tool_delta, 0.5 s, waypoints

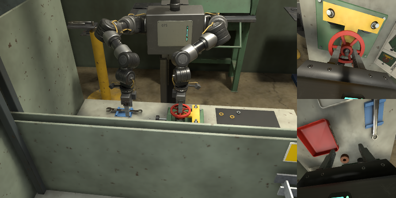R -139 871 1075, 0 100 0, 14 0 99, 72. L 135 886 1090, 0 100 0, -14 0 -99, 36. Camera 1019, -2 60 80, 100 4 0

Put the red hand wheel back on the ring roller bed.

R500501499500500500500 L501498501500500500490
